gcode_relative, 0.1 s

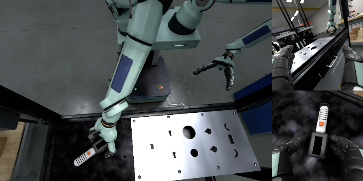R 730 -361 39, 44 -34 -83, -77 -61 -17, 78, tips 0 -51 176, 15 49 178, -15 49 178. L 437 260 94, 70 -72 -2, -69 -66 -29, 152, tips 0 92 177, 15 -91 178, -15 -91 178. Camera 763 -213 724, -41 6 -91, 9 100 2

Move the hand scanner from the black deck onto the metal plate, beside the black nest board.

T1 G91 G1 X0.2 Y0.1 Z-1.1 A0.0 B0.0 C0.0 S75.8
T1 M100 (thumb) 0.0 2.4 0.0
T1 M100 (index) 0.0 -2.4 0.0
T1 M100 (middle) 0.0 -2.4 0.0
